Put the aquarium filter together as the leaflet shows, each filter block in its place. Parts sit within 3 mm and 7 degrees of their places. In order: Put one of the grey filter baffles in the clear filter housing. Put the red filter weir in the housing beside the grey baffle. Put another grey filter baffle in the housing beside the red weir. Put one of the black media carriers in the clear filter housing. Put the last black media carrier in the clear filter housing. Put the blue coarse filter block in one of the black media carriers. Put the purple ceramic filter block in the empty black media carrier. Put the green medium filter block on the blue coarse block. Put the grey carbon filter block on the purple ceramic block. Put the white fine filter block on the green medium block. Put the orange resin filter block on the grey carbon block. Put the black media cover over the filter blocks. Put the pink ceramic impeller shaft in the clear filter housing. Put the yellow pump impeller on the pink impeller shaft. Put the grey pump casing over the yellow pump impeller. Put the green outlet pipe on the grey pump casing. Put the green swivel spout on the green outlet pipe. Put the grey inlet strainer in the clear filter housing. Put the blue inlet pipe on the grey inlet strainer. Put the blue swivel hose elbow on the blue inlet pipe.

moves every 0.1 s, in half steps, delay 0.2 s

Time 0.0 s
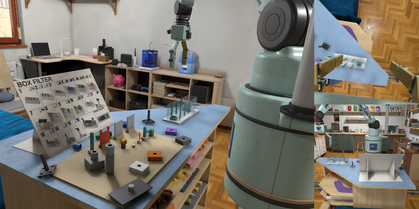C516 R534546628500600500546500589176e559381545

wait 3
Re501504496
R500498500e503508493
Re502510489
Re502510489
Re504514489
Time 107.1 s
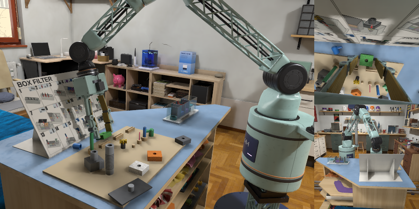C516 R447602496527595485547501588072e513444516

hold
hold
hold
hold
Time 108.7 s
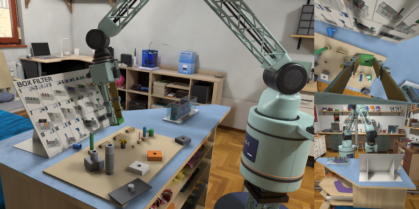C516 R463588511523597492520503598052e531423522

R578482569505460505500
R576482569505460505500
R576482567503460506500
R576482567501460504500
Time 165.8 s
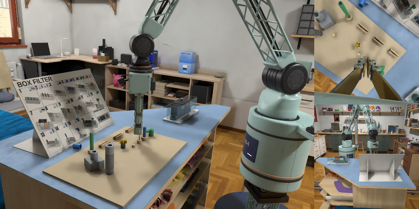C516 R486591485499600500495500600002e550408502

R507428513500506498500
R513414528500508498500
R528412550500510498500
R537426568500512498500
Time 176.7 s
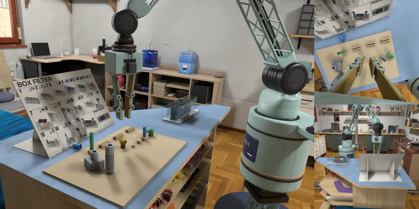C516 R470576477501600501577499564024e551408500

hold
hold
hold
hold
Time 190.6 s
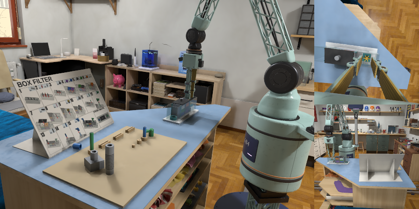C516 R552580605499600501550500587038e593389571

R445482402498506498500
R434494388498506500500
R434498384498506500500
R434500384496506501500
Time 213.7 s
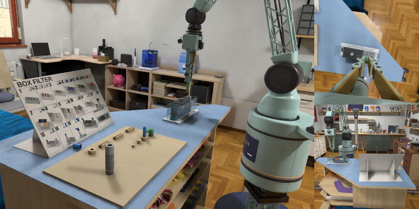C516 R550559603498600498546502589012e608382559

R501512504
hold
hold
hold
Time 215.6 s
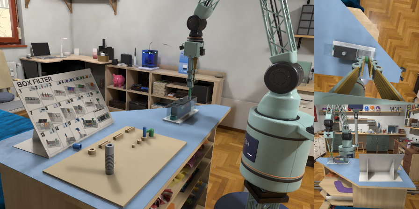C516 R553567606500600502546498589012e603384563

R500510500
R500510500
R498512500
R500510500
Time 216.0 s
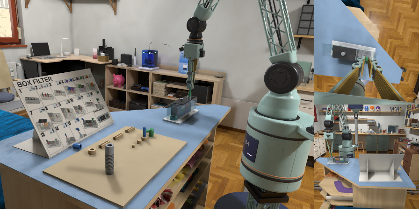C516 R553569606500600502546498589012e601385564

R500508500
R500506500
R500506500
R500506500
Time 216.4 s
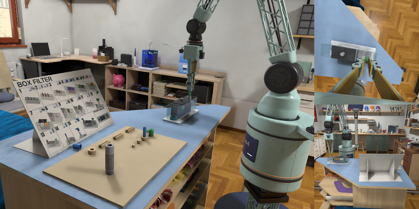C516 R553571606500600502546498589012e600386566

R500504500
hold
hold
hold
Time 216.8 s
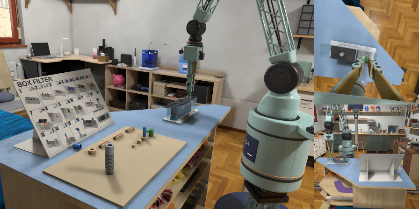C516 R553572606500600502546498589012e599386566

R500500500500500498523
hold
hold
hold
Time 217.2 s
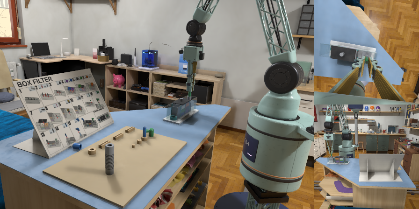C516 R553572606501600502546498589015e599386566

hold
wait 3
R500486500500500500506
R500470500
R500452498
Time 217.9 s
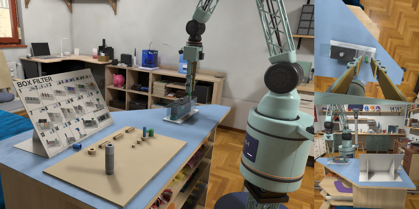C516 R553572606501600502546498589036e599386566

R497448493
R484460468500494500500
R471480440500490500500
R456500419500486500500
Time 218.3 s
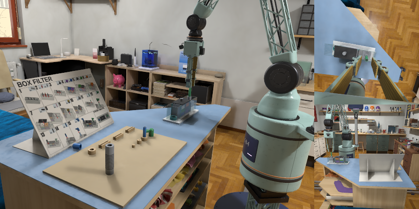C516 R552562603500600502545498590042e606382559

R452510407498484500500
R449518402496482501500
R447522402494480501500
R447522402494480501500
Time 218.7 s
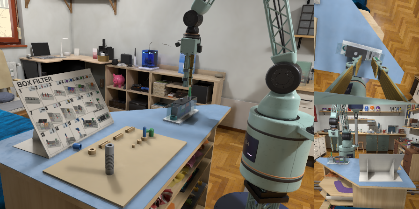C516 R543563588501600504536496593042e602382551

R447522402494480503500
R449524400494480503500
R451524399493480503500
R449524402492480501500
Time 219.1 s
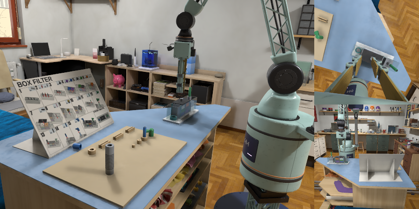C516 R533567568501600504523496597042e593384543

R449522402492480501500
R447524402492480501500
R449522402494482503500
R449524402494482503500
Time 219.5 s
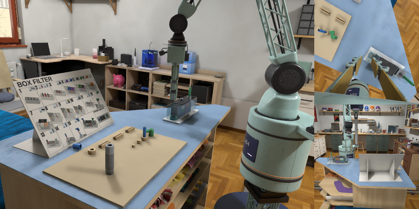C516 R522571548501600503509497600042e583387535

R449522400493480503500
R447524402492480501500
R451524403494482501500
R452528409494484501500
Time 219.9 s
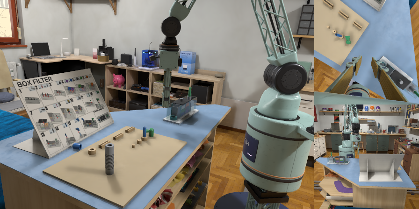C516 R512576528500600503496497600042e573392525

R459528420494486503500
R466530437494488503500
R475530452494490503500
R484526470
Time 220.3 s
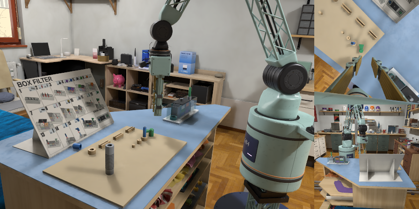C516 R503581511501600502485498599042e564397516

R493520485496496501500
hold
R498506500
hold
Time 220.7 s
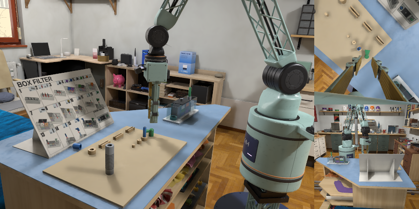C516 R500586505501600501480499598042e560400514

R500502500498500502500
hold
hold
hold
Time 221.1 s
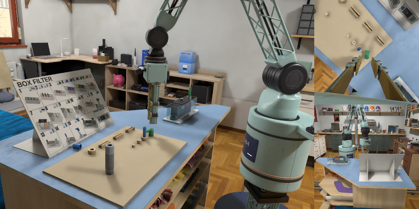C516 R500586505500600500480500598042e560400514

R498516502
R497532505
R496544503
R498544502
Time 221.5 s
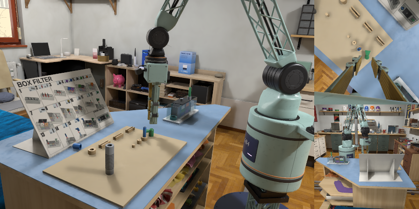C516 R500588506500600500480500598042e557401514

R498542500
R500538500
R500530500
R500522500
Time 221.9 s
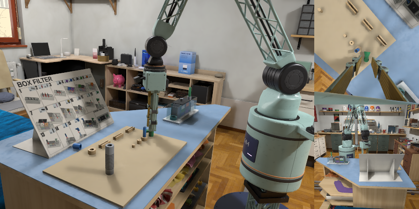C516 R499597506500600500481500598042e550407513

R500512500
R500504500
hold
hold
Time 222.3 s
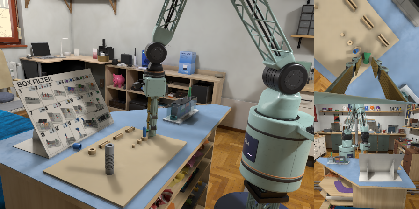C516 R500601506500600500481500598042e548409513

hold
R500500500500500500468
hold
hold
hold
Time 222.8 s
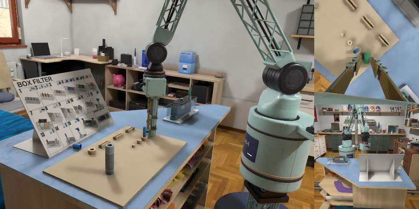C516 R500601506500600500481500598024e548409513

hold
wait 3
R500482500
R500464502500502500500
R506448511500510500500
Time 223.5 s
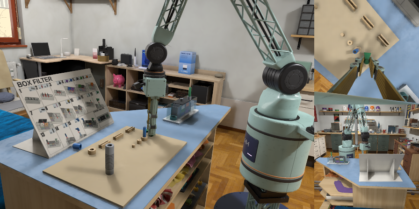C516 R499600506500600500481500598022e548408513

R515448526500520498500
R531446555500538498500
R544450583500552498500
R554456602500562500500
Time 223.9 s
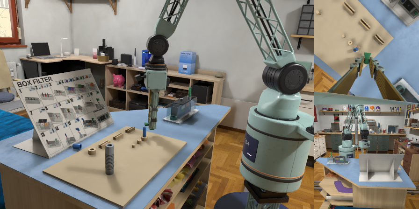C516 R502589512499600500495500600022e559400518

R557460607502566498500
R559464609504568497500
R559466607505568495500
R556468603505568495500
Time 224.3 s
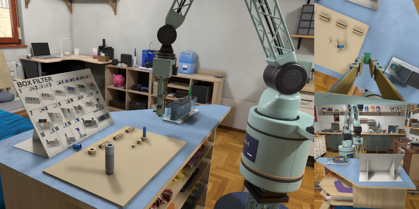C516 R512581530498600498535503594022e572392532

R556468601505568495500
R556468601506568497500
R556466603506568497500
R554466604506568497500
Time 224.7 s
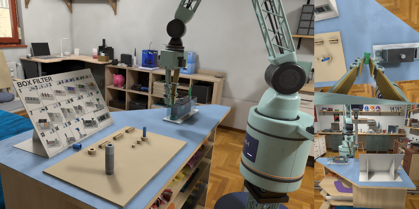C516 R524575551498600498575502567022e585387542

R556466603505568495500
R558468603505568495500
R556468605505568495500
R556468605505566495500
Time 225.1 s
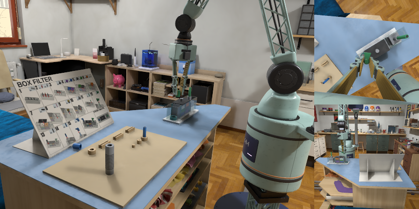C516 R535567572498600498597503524022e598383550

R554468602505562493500
R550474592505556493500
R544482581505548495500
R535494569505536495500
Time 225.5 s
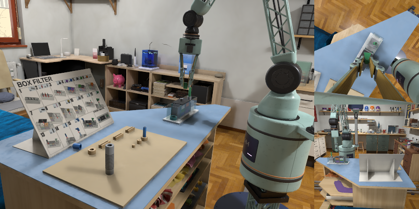C516 R546560593498600498598501478022e607381556

R528502554505528495500
R516512534505518495500
R509514517506512497500
hold
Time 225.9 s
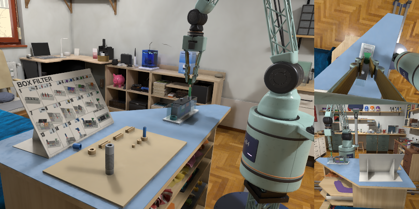C516 R553560607500600499588500453022e609382560

hold
hold
hold
hold
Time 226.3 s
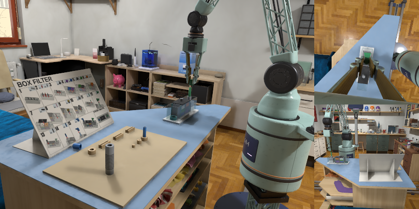C516 R554561607500600501587500451022e608382560

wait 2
R500502498500502500500
R497506496500504500500
R495508493500504498500
R495508493500504498500
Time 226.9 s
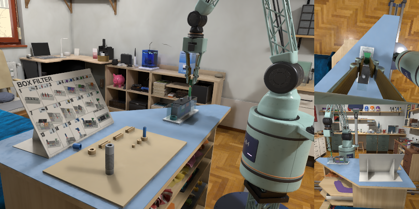C516 R553562607501600501586500450022e607382560

R497508493
R499510494498502500500
R500510498
R498512500
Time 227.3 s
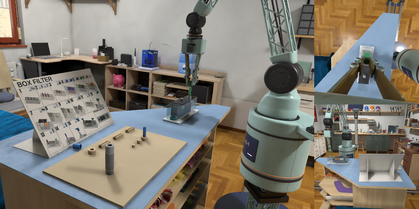C516 R553563606502600501585499448022e605383561

R500512500
R500512500
R500510500
R500510500
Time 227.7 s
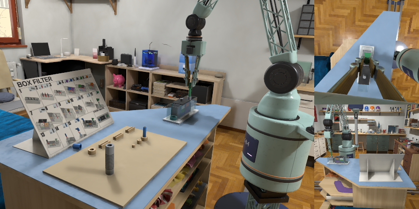C516 R553566606502600500585499448022e603384563

R500510500
R500508500
R500508500
R500506500
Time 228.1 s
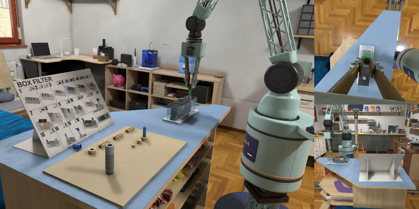C516 R553568606501600500585499448022e602385564

R500504500
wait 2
R502502498500500500520
hold
R500502500
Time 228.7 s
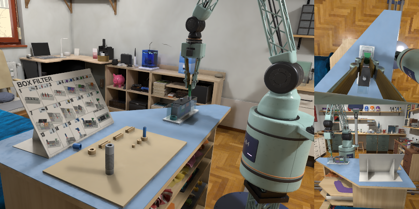C516 R553568606501600500585499448022e602385564

hold
hold
hold
hold
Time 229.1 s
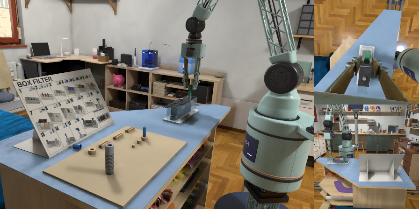C516 R553569606501600500585499448042e601385565

hold
R500484500500500500506
R500468500
R500450498
R495446493
R486452466
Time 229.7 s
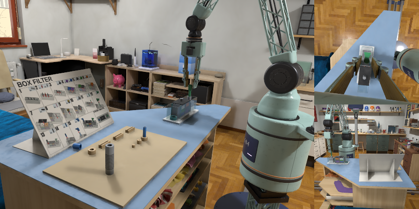C516 R553564606501600500585499448042e606383561

R472468438
R457486410
R450496393
R446502384498498500500
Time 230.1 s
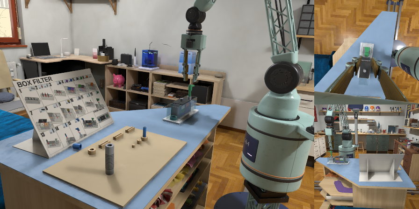C516 R549556597501600501585499448048e609380552

R446506384
R445508382494498503500
R445508382
R445506382
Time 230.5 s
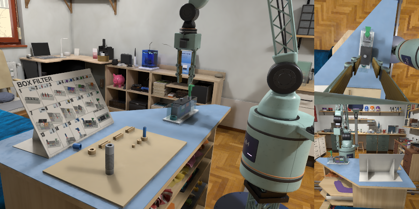C516 R538556574502600504586500449048e605380543

R443508380493498503500
R442508377
R442508373
R439508371
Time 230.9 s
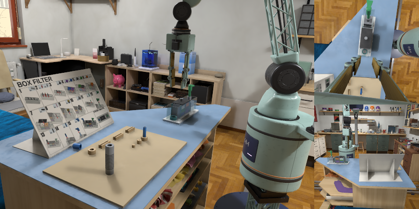C516 R525557547502600504586500450048e598382534

R439510371492498501500
R439510371
R439510371
R439508371493498503500
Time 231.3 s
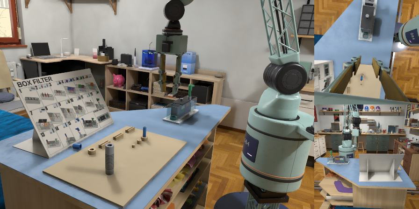C516 R513559521502600504587500450048e588385523

R439508371
R441510371
R439510369492498501500
R439510369
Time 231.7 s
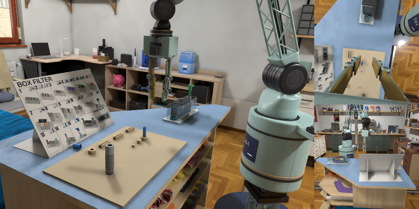C516 R502560498501600504587501451048e579390511

R439508371
R439508371494498503500
R439510371
R439510371
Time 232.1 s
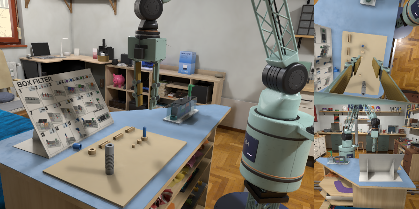C516 R490561472502600503588500452048e569397497

R440510375
R443512382494498503500
R450516395
R459518412
